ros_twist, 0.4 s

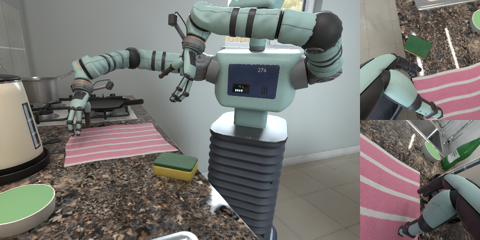R 559 -437 51, 3 2 -100, 91 42 3, 68, tips 13 0 105, 17 79 107, 3 82 105. L 477 -182 191, 11 -73 -67, -40 -65 65, 74, tips 13 3 105, 18 -84 106, 3 -83 105. Camera 1005 99 266, -87 -40 -28, -42 91 2

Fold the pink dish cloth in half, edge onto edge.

right_twist: {linear: {x: -0.001, y: 0.001, z: -0.010}, angular: {x: 0.00, y: 0.00, z: 0.00}}
right_gripper: {position: 0.059}
right_thumb: {thumb_x: 0.000, thumb_y: 0.010, thumb_z: 0.000}
right_index: {index_x: 0.000, index_y: -0.010, index_z: -0.001}
right_middle: {middle_x: 0.000, middle_y: -0.015, middle_z: 0.000}
left_twist: {linear: {x: 0.011, y: -0.074, z: -0.085}, angular: {x: -0.65, y: 0.73, z: 1.46}}
left_gripper: {position: 0.060}
left_thumb: {thumb_x: 0.000, thumb_y: -0.015, thumb_z: 0.000}
left_index: {index_x: 0.000, index_y: 0.021, index_z: 0.000}
left_middle: {middle_x: 0.000, middle_y: 0.017, middle_z: 0.000}
